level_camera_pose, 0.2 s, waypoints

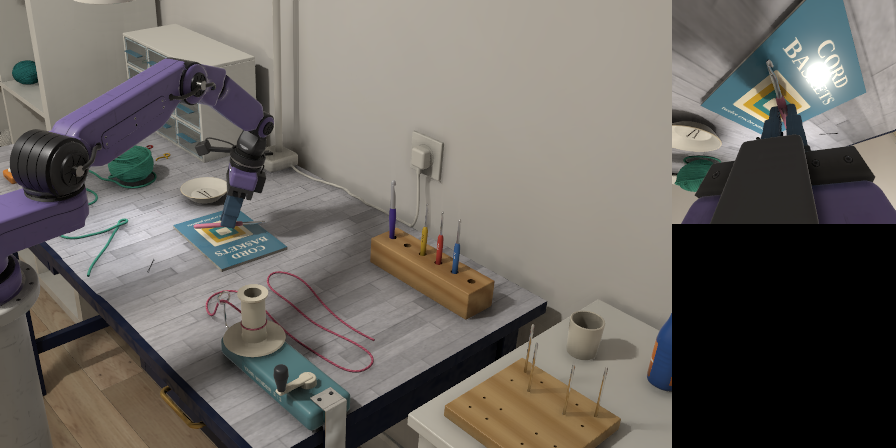R -204 769 1413, -30 95 -5, 14 -1 -99, 12. Camera 813, 1 48 88, 100 -2 0
R449692603470595495514499401012

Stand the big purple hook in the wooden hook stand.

R449695604470595495515499401009
